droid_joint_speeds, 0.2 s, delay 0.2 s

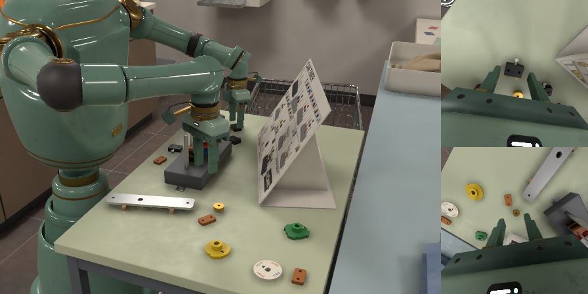R joints 104 46 -100 99 -118 101 -35, 508 -234 144, 0 0 -100, -83 55 0, 40. L joints 52 54 -54 110 104 -117 -57, 443 285 32, 0 0 -100, 60 -80 0, 57. Torso joints 304. Base. Camera 814 -1149 662, -26 86 -44, 96 29 0

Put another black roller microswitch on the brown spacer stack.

[-0.38, -0.04, -0.03, -0.15, -0.14, -0.37, 0.23, 0.64, 0.00, 0.00, 0.00, 0.00, 0.00, 0.00, 0.00, 0.48, 0.000, 0.000, 0.000, 0.00]
